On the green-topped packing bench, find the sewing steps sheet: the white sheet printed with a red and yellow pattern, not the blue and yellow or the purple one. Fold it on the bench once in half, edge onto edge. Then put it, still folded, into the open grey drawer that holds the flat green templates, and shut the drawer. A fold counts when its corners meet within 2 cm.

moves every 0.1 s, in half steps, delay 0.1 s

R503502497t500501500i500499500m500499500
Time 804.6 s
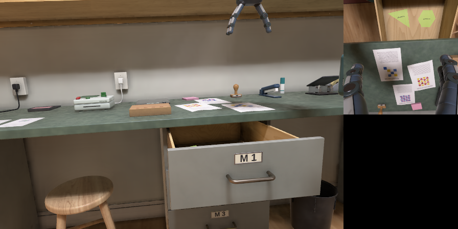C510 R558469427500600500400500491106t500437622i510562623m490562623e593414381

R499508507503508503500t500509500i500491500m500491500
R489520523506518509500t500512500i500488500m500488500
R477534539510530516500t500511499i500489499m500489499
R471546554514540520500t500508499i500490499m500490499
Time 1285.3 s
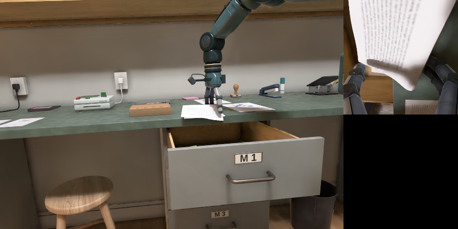C510 R532533440500600497484503599085t500440622i510539623m490539623e564449404

R503510497
R501508499
hold
R503502497
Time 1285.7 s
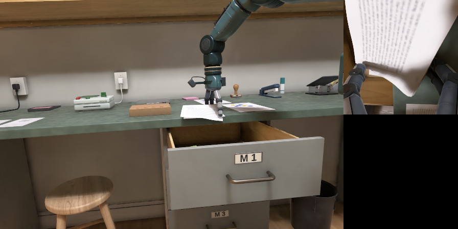C510 R532535440500600497484503599085t500440622i510539623m490539623e564449404

hold
hold
hold
R503496500
R501488501
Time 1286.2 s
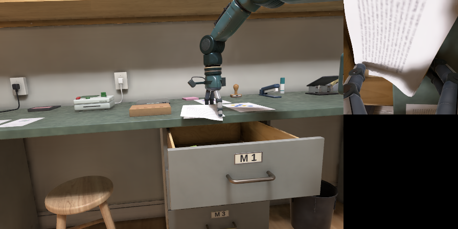C510 R532535440500600497484503599085t500440622i510539623m490539623e564449404

R501478501
R503472500
R501472499500502500500
R499474496501506499500
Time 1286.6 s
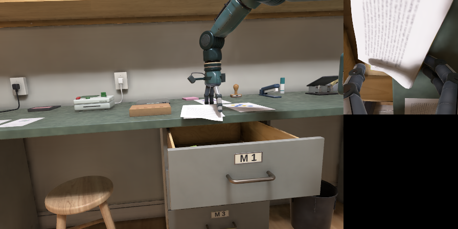C510 R532530440500600497484503599085t500440622i510539623m490539623e565447403

R493480493504512499500
R487488490506518500500
R486490489507522501500
R487492487507522501500
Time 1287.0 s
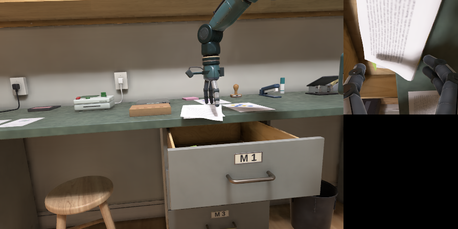C510 R530526439501600499493501600085t500440622i510539623m490539623e564444401

R490494490506516500500
R493496493503512500500
hold
R500500497501502501500
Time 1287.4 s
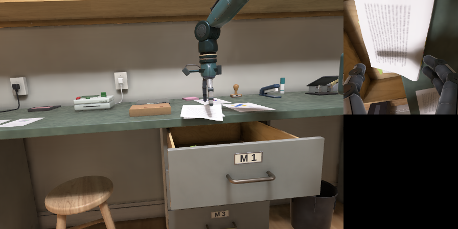C510 R527524438501600503506497600085t500440622i510539623m490539623e563442398

hold
R503500497
hold
Rt500506500
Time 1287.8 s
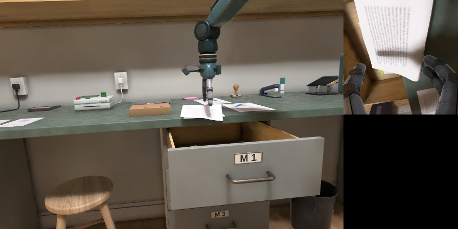C510 R527524438500600504507496600085t500440622i510539623m490539623e563442398

Rt500518503
Rt500519503
Rt500518501
Rt500514499
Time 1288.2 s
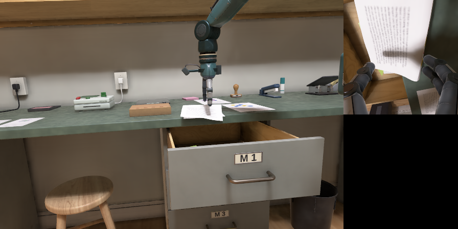C510 R527524438500600504507496600069t500456625i510539623m490539623e563442398

Rt500511497
Rt500507498
hold
hold
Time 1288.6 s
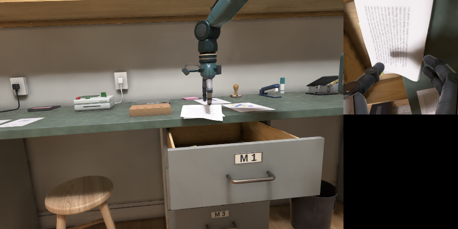C510 R527524438500600504507496600055t500469622i510539623m490539623e563442398

hold
R500502494499502499500
R497506489496504499500
R496508484496504499500
R496508482494506500500
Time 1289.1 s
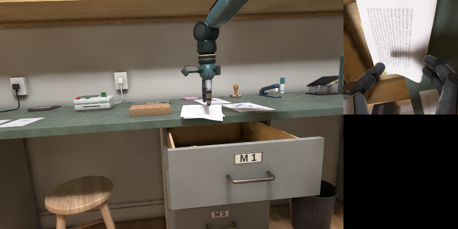C510 R526525436501600502509498600055t500470622i510539623m490539623e562443398

R494510480493506499500
R493510482493506499500
R493512482493506499500
R494512483496506499500
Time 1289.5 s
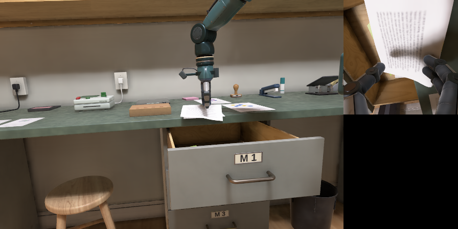C510 R524527432502600497514503599055t500470622i510539623m490539623e560445398

R499518487
R501522493
R503522497
R503522497
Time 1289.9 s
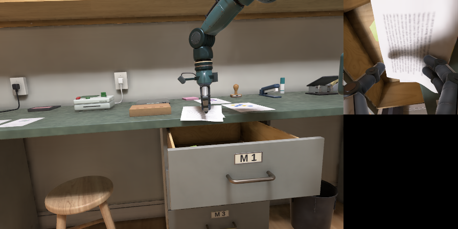C510 R523531431503600495516504599055t500470622i510539623m490539623e559447398

R504520499
R501514499
R501510499
R501508499
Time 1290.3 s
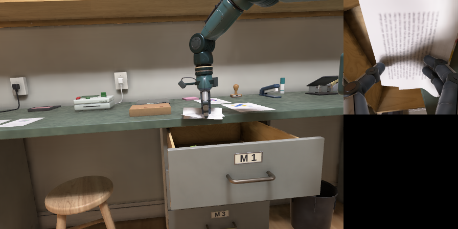C510 R523534431503600495516504599055t500470622i510539623m490539623e558449398

R503506497497500500500
R503506497497500500500
hold
hold
R506506503497498500500
